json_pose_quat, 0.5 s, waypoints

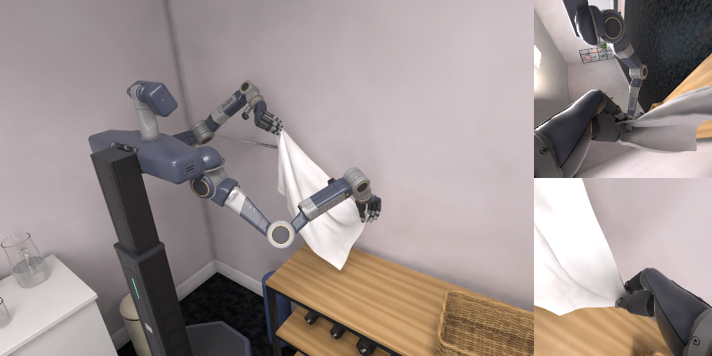R 472 -598 306, -2 -3 -100, 100 4 -2, 0, tips 17 45 125, 24 57 127, 4 51 125, -12 47 122, -28 49 109. L 443 -236 614, 24 -79 -56, 97 24 7, 0, tips 16 -41 125, 22 -52 126, 3 -49 125, -12 -47 122, -28 -49 110. Camera -544 -1021 999, 68 60 -42, 63 -78 -8
{"right": {"position": [0.472, -0.598, 0.306], "rotation": [0.004, 0.691, 0.723, -0.017], "gripper": 0.000, "thumb": [0.017, 0.045, 0.125], "index": [0.024, 0.057, 0.127], "middle": [0.004, 0.051, 0.125], "ring": [-0.012, 0.047, 0.122], "little": [-0.028, 0.049, 0.109]}, "left": {"position": [0.443, -0.236, 0.614], "rotation": [0.389, 0.556, 0.686, -0.264], "gripper": 0.000, "thumb": [0.016, -0.041, 0.125], "index": [0.022, -0.052, 0.126], "middle": [0.003, -0.049, 0.125], "ring": [-0.012, -0.047, 0.122], "little": [-0.028, -0.049, 0.110]}}

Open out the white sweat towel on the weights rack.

{"right": {"position": [0.489, -0.760, 0.419], "rotation": [0.204, 0.679, 0.674, -0.208], "thumb": [0.019, 0.079, 0.108], "index": [0.019, 0.034, 0.118], "middle": [0.005, 0.043, 0.121], "little": [-0.028, 0.050, 0.109]}, "left": {"position": [0.481, -0.274, 0.520], "rotation": [0.428, 0.452, 0.744, -0.242], "thumb": [0.019, -0.073, 0.108], "index": [0.019, -0.031, 0.117], "middle": [0.005, -0.041, 0.120], "little": [-0.027, -0.050, 0.110]}}
